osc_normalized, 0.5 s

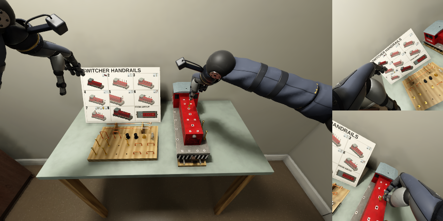R 612 -117 1037, 7 17 -98, 99 -10 5, 0, tips 15 42 124, 16 55 125, 6 44 68, -10 41 61, -21 40 56. L 539 288 1153, 0 0 -100, -100 0 0, 96, tips 15 12 123, 21 -106 124, 4 -106 125, -13 -107 122, -28 -104 102. Base. Camera 135 -2 1373, 76 -2 -65, -2 -100 0

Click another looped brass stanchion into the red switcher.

[0.091, -0.297, -0.172, 0.000, 0.000, 0.000, 1.00, 0.000, 0.000, 0.000, 0.000, 0.000, 0.000, 0.000, 0.000, 0.000, 0.000, 0.000, 0.000, 0.000, 0.000, 0.000, 0.000, 0.000, 0.000, 0.000, 0.000, 0.000, -1.00, 0.000, 0.000, 0.000, 0.000, 0.000, 0.000, 0.000, 0.000, 0.000, 0.000, 0.000, 0.000, 0.000, 0.000, 0.000, 0.000, 0.000, 0.000]
